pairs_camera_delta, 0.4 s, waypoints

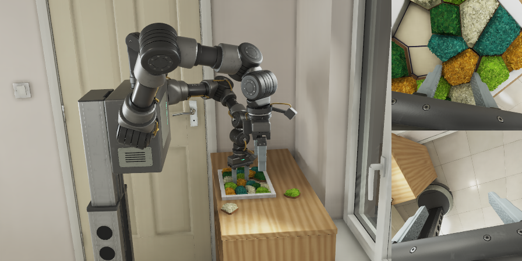R 179 78 1263, 5 95 30, -4 30 -95, 110. L 209 228 2109, 5 95 30, -89 18 -41, 53. Base. Camera 895, -5 -95 -30

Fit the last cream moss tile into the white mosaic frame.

R: position x=+0 y=+0 z=+0 | L: position x=-3 y=-24 z=-11 rotation rx=+0.0 ry=+0.7 rz=+0.1 | base forward=+0 left=+0 turn_left=+0.0
